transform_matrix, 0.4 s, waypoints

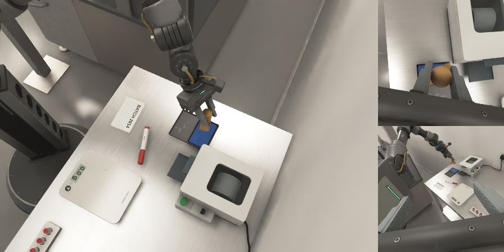R 406 -68 544, -19 92 -35, 98 19 -4, 110. L 354 740 163, 45 23 -86, 46 -89 0, 30. Camera 696 551 947, -39 15 -91, 32 95 2
right matrix: -0.033 0.982 -0.188 0.406 0.348 0.187 0.919 -0.068 0.937 -0.035 -0.347 0.544; gripper: 0.110
left matrix: 0.765 0.459 0.452 0.354 0.396 -0.889 0.232 0.740 0.509 0.002 -0.861 0.163; gripper: 0.030

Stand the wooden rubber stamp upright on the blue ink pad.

right matrix: -0.032 0.982 -0.187 0.407 0.348 0.186 0.919 -0.068 0.937 -0.036 -0.348 0.544
left matrix: 0.840 0.221 0.495 0.351 0.191 -0.975 0.111 0.739 0.507 0.001 -0.862 0.104; gripper: 0.020
